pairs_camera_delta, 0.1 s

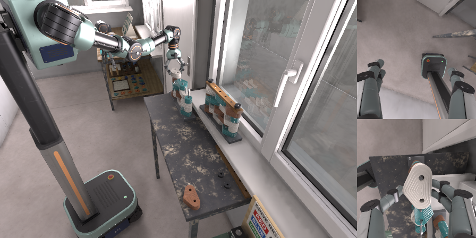R -22 -297 1312, 5 77 63, 95 -23 21, 52, tips 0 -34 145, 12 35 146, -12 35 146. L -477 -387 1456, 0 78 62, 65 47 -59, 126, tips 0 75 145, 12 -74 147, -12 -74 147. Base. Camera 782, 0 -78 -62

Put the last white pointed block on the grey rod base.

R: position x=+0 y=+0 z=-1 rotation rx=+0.0 ry=+0.0 rz=+0.0 grip=-15 thumb thumb_x=+0 thumb_y=+22 thumb_z=-6 index index_x=+0 index_y=-19 index_z=-4 middle middle_x=+0 middle_y=-18 middle_z=-4 | L: position x=+0 y=+0 z=+0 | base forward=+0 left=+0 turn_left=+0.0
